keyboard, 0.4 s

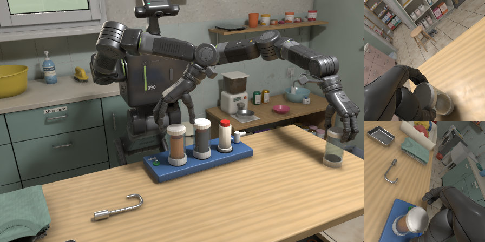R -30 403 954, 0 100 0, -98 0 -22, 84, tips 15 -3 124, 24 96 126, 6 96 126, -10 41 66, -22 39 59. L 477 468 966, 0 100 0, -41 0 91, 50, tips 14 -13 124, 24 -77 126, 6 -78 126, -10 -42 56, -22 -42 51. Camera 576, -1 39 92, 100 3 0

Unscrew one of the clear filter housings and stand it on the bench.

R> a1 f8 e11 x9 thumb 0 9 0 index -1 -3 0 middle 0 -4 -1 ring 0 0 -3 little 1 0 -2 L> f2 x15
